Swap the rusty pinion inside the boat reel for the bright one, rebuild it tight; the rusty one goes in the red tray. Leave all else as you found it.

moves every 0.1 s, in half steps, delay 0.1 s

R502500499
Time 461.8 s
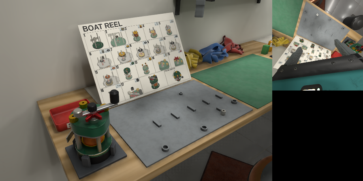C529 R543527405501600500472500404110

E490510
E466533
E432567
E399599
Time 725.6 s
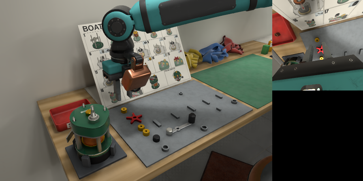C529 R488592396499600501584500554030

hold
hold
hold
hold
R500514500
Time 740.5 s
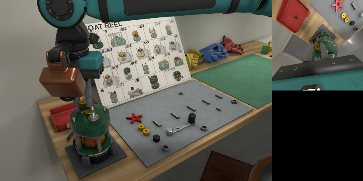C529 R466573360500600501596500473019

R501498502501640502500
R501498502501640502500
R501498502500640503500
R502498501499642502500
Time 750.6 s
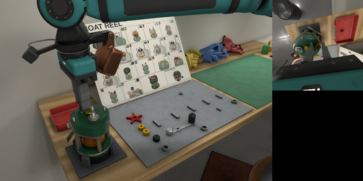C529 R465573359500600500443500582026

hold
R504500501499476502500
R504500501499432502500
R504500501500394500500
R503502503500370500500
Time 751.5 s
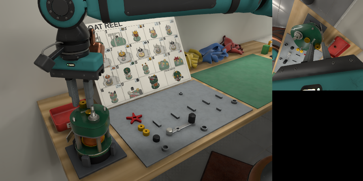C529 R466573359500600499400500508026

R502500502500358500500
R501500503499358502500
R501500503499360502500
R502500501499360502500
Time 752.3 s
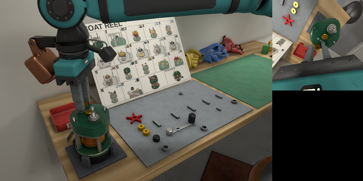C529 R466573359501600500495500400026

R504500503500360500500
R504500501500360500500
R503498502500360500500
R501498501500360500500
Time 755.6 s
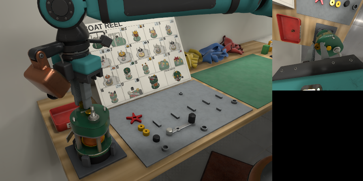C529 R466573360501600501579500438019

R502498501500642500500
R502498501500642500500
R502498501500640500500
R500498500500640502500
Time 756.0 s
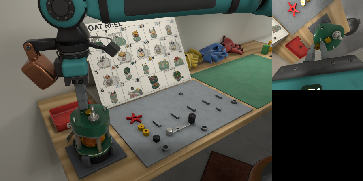C529 R466573359501600500500500400019

R502498500500640502500
R502498499501640502500
R503498501500642500500
R501498502500642500500
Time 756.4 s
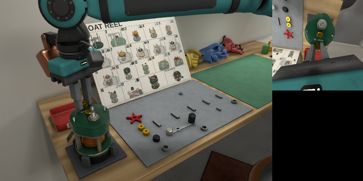C529 R466573359500600500436500423019

R502498501500642500500
R502498501500640500500
R504498501500640500500
R504498502500640500500
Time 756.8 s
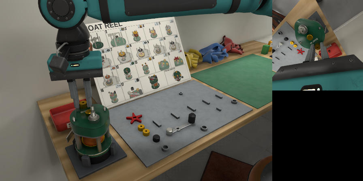C529 R466573359500600499400500503019

R504498501500640500500
R505498502500634500500
R505498501500598500500
hold
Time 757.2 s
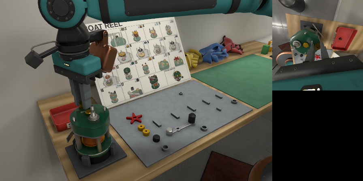C529 R465573359499600500425500566019

hold
hold
hold
hold
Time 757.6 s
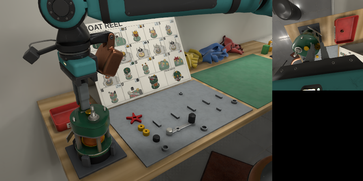C529 R465573359499600500442500582019

R506498502498500499515
R506498502498500499507
hold
hold
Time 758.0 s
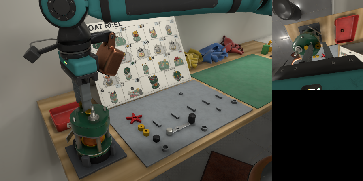C529 R466573359499600499443500582026

R500502500500474500500
R502500501500432500500
R502500501500394500500
R503502503500370500500
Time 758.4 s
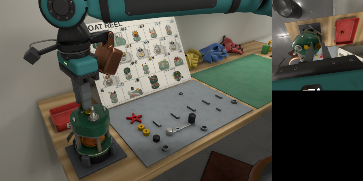C529 R466573359500600499432500574026

R502502503501362502500
R504500503501360502500
R502498501501360502500
R502498500500358500500
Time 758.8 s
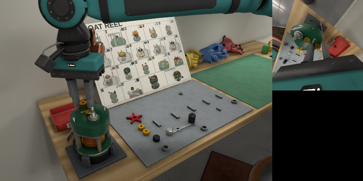C529 R466573359500600500400500508026

R502500500500358500500
R502500501500358500500
R503500502500358500500
R503498503500358500500
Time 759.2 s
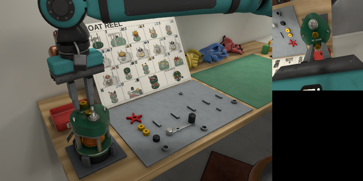C529 R466573359501600500432501427026

R502500503498360501500
R503500501498360501500
R502500501498360500500
R502500500500358500500
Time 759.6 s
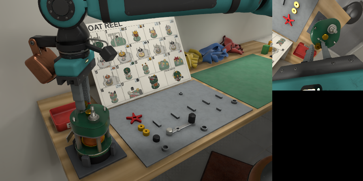C529 R466573360501600500505500400026

R502500500500358500500
R502500501500358500500
R503500502500358500500
R503500503500360500500
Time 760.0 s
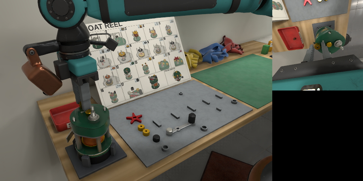C529 R466573360500600501569500428026

R502500503500360500500
R501502502500360500500
R502502502500358500500
R504502500500358500500
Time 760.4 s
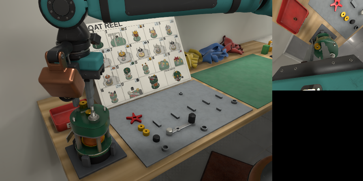C529 R466573360500600501600500499026

R504500501500358500500
R504498502500358500500
R502498501500382500500
R501498501500426500500
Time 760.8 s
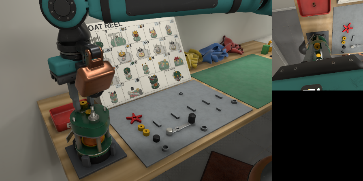C529 R466573360499600500563501578026

hold
hold
hold
hold
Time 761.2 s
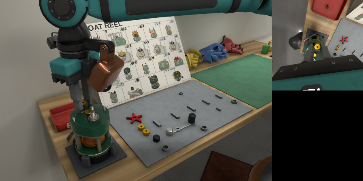C529 R465573360499600500543501590026

R503500501500500500474
hold
hold
hold
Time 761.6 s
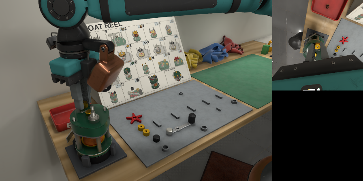C529 R465573360499600500543500590018

R504500503500508500500
R503500501500544500500
R503500501500586500500
R503500501500618500500
R501500502500634500500
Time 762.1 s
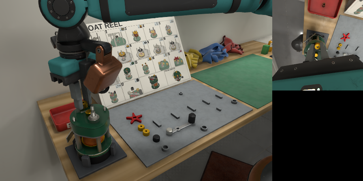C529 R466573360499600500567500574018

R503502503500638500500
R503502502500638500500
R503500503500638500500
R504500503498640500500
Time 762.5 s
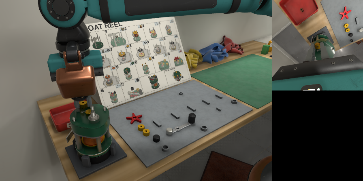C529 R466573360499600501600500506018

R504500502498640500500
R503500503500640500500
R504500503500640500500
R506500501500640500500
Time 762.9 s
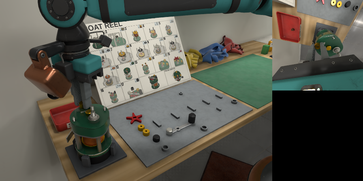C529 R466573360500600500581500441018

R504500501500640500500
R504500500500638500500
R504500499500638500500
R504500501500640500500
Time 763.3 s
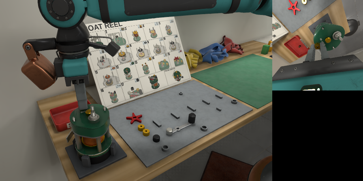C529 R466573359500600500505500400018

R504500500500640500500
R504500501500640500500
R504500500498638501500
R506500501498640501500
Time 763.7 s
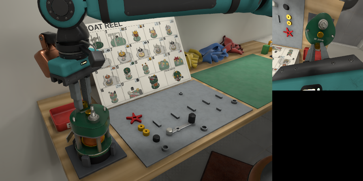C529 R466573359500600500440501420018

R504502501499640501500
R504502500500640500500
R504502501500640500500
R504500501500640500500
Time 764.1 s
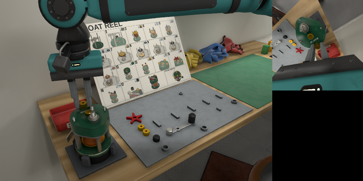C529 R466573359500600500401500487018

R504500500498640500500
R502500501498632501500
R503500501500596500500
R503500500500554500500
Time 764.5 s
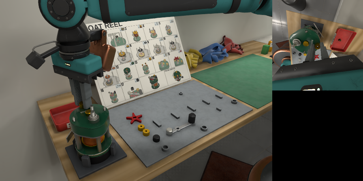C529 R465573359499600500420500560018

hold
hold
hold
hold
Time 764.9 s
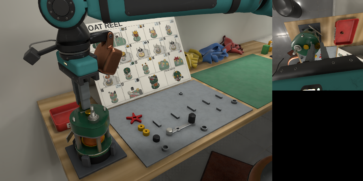C529 R465573359500600500436500577018

R503500500500502500514
R503500500500502500509
hold
hold
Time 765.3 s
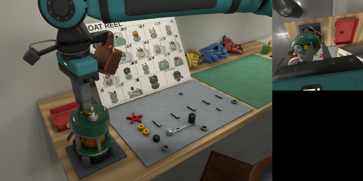C529 R465573359500600500437500577027

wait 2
R502482504
R503462505
R506438505500496500500
R509426502500490500500
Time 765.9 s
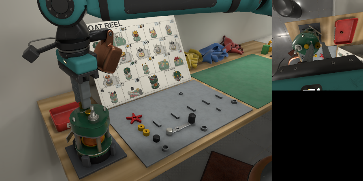C529 R465571359500600500437500577027

R515436504500468500500
R520454507500442500500
R526476510500410500500
R532490511500384500504
